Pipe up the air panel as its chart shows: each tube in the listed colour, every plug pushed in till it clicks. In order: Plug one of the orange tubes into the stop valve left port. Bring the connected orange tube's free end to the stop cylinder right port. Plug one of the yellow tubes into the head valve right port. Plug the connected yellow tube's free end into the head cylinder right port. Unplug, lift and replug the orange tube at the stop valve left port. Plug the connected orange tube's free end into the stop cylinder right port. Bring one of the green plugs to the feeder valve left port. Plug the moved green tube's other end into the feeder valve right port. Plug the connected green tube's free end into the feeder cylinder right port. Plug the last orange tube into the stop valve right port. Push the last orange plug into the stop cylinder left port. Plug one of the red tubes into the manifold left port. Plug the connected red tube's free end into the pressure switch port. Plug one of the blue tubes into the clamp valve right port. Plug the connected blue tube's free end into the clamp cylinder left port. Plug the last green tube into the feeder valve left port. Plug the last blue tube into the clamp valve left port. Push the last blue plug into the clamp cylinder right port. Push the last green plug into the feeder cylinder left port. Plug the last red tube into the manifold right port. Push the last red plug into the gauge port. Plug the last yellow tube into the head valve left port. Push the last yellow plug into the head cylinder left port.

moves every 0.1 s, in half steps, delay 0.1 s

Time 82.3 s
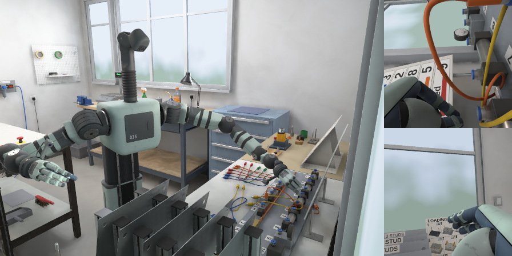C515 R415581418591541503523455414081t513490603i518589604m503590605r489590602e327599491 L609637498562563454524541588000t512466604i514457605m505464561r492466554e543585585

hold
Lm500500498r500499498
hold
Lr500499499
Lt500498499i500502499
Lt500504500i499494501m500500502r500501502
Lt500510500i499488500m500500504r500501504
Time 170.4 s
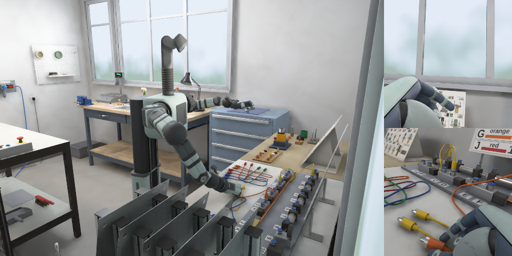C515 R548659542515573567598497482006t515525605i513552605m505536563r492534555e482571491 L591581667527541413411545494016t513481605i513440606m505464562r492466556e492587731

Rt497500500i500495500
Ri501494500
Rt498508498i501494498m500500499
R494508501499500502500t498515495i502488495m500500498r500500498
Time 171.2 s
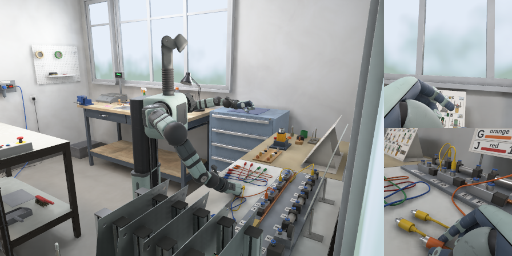C515 R549659542515573567598497481002t516528605i514549606m505537560r492534553e482571491 L592581667527541413411545494016t513481605i513440606m505464562r492466556e492587731

Rr500500498
Rm500500497r500500498
hold
Rm500500498r500500498
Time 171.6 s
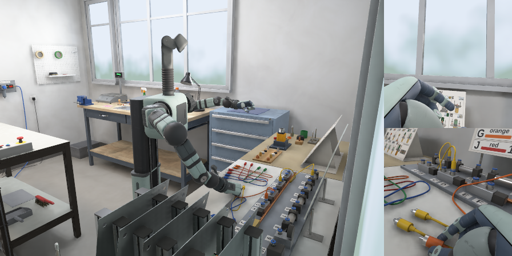C515 R548659542515573567598497481002t516529605i515549606m505537556r492534550e482571491 L592581667527541413411545494016t513481605i513440606m505464562r492466556e492587731

R497494500m500500498r500501498
R497480500
R502456497494498498500t499516494i501484493m500501498r500501499e483468492 Le503500500
R509434492487496497500t500511497i500489496r500501499
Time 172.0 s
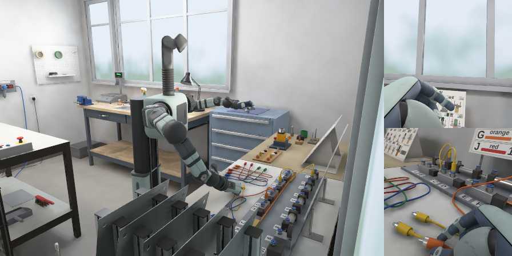C515 R548656542514573566598497482002t514528605i516549606m505537554r492535548e482570491 L592581667527542413411545494016t513481605i513440606m505464562r492466556e492587731

R517422488478494499500t500509497i499490497
R524418485470492497500
R529418485464492498500t500511497
R531420483464492498500t500510497
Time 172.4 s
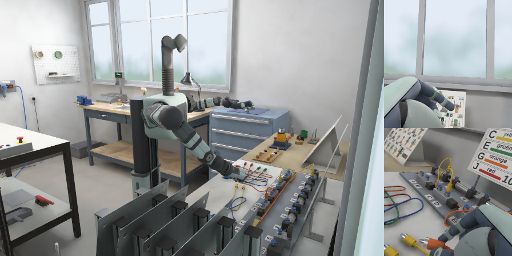C515 R554638538513586549599492489003t513528605i513549606m505538553r492536547e478551492 L592581667527541413411545494016t513481605i513440606m505464562r492466556e491587731

R531420479464490498500m500500501
R531420479464490498500
R537424475465490496500
R542432472465490496500
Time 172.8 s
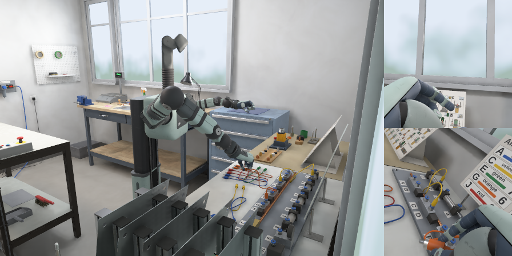C515 R562621533512596526599488499003t512528605i513550606m505537553r492536547e480534499 L592581667527541413411545494016t513481605i513440606m505464562r492466556e491587731

R547442468465490496500e521456539
R554448463464492498500e528466539
R559458459464492498500
R562468459465490496500
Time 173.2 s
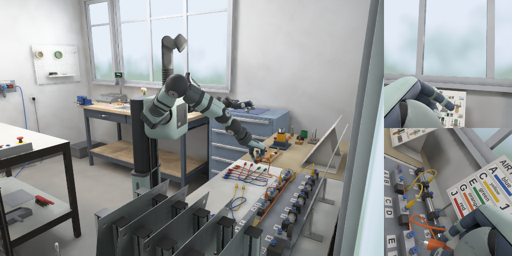C515 R572611525513599503599487508003t512528605i513550606m505538554r492536547e483527505 L592581667527541413411545494016t513481605i513440606m505464562r492466556e491587731

R561480456465490496500t501512497i502488496
R564488453465492496500t501514496i502486495m500500499
R565496451465492496500t502515495i503484494
R565500451465490496500t502517494i503482493
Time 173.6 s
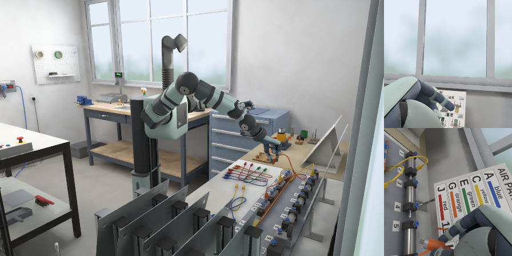C515 R587607514516596478598488518003t512528605i513550606m505538553r492536547e493526514 L592581667527541413411545494016t513481605i513440606m505464562r492466556e491587731

R565504454464490495500t502519493i503481492r500501499
R564510453464492495500t502519493i503480492
R557524458465492496500
R548540464467492497500t503519493
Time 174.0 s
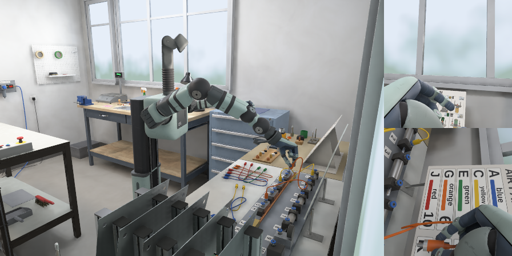C515 R602609503520587454596493528001t510529605i516549606m505537553r492537547e505532522 L592581667527541413411545494016t513481605i513440606m505464562r492466556e491587731

R531556476468492496500
R511572488466492495500
R500578497471492495500
R497574500481494498500t504514495i503485494
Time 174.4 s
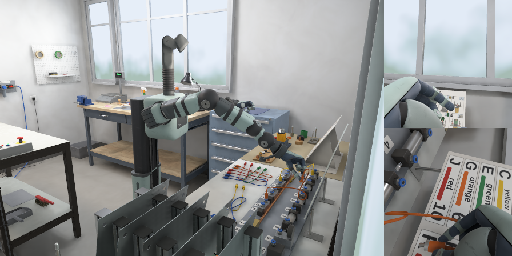C515 R608622498525573436593499536002t510529605i513549606m505537553r492537546e515544527 L592581667527542413411545494016t513481605i513440606m505464562r492466556e491587731

R497558500491498498500t503510497i502489496
R496540499e508536499
R496520499498500499500r500499501e502522494
Rm500500501e502512497
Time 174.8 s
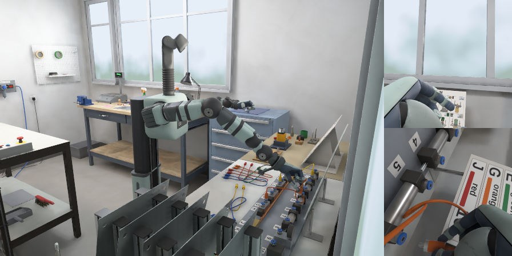C515 R608634499527568432593500537003t510528605i514549606m505537553r492537546e518553529 L592581667527541413411545494016t513481605i513440606m505464562r492466556e491587731

R496500499
R497500500
hold
hold
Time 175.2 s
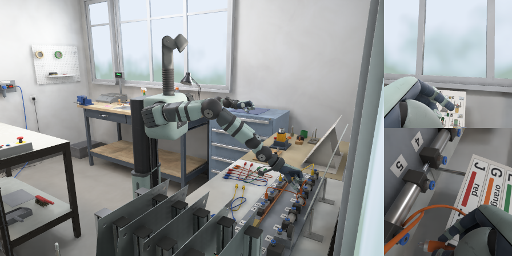C515 R608634499527568432593500537003t510528605i514549606m505537553r492536547e518554528 L592581667527541413411545494016t513481605i513440606m505464562r492466556e491587731

hold
hold
R492502497508500496500
R489506494516500489500
R488508493518500486500
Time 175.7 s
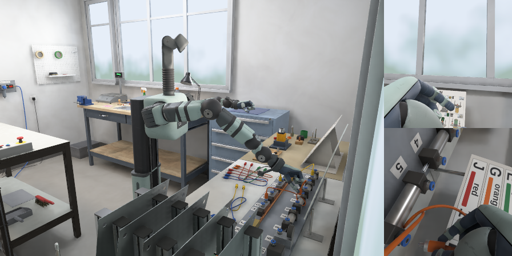C515 R607635498530571436593495537003t510528605i514549606m505537553r492536547e517554526 L592581667527541413411545494016t513481605i513440606m505464562r492466556e491587731

R488508493517500488500
R489508494517500488500
R491508496515500487500
R492508497509500492500
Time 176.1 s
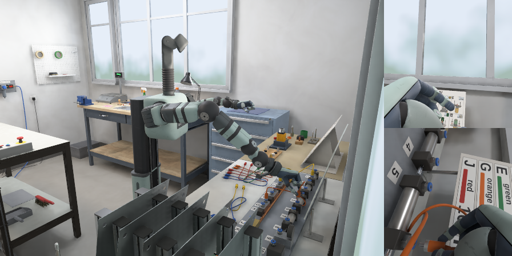C515 R606637498536575444592483536003t510528605i514549606m505537553r492536547e515555522 L592581667527541413411545494016t513481605i513440606m505464562r492466556e491587731

R494510498
R496510499501500498500
R496508499502500497500
R496508499502500497500
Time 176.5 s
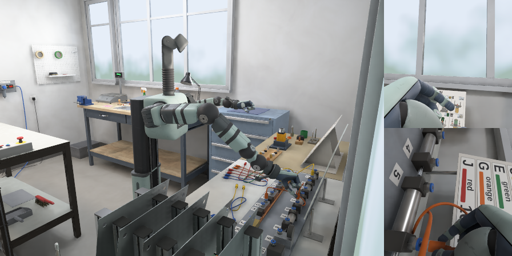C515 R605639498538575446591479535002t510528605i513550606m505537553r492536547e514557520 L592581667527541413411545494016t513481605i513440606m505464562r492466556e491587731

R494510498501500496500t504512497i502487496
Rt504514496i502485495
Rt504515495i502484494m500500499
Rt504517494i503482493
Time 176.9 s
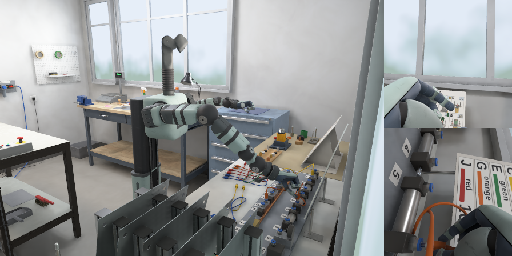C515 R605639498540574446591476535002t510529605i513550606m505537553r492536547e514559519 L592581667527541413411545494016t513481605i513440606m505464562r492466556e491587731

Rt505518493i504480492r500501499
R496508499t505520493i504478491
R496510499503498500500t505521492i504477490
R494512501
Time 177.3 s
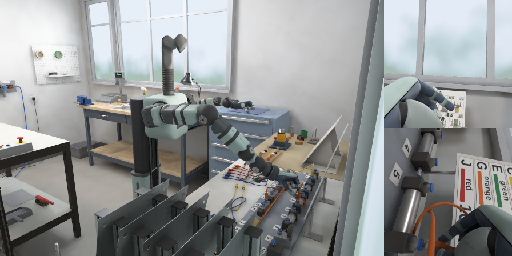C515 R605639498541574447590476535001t509530604i513550606m505537553r492537547e514559519 L592581667527541413411545494016t513481605i513440606m505464562r492466556e491587731

R493512500500500500500t506521492i504477490
hold
hold
hold
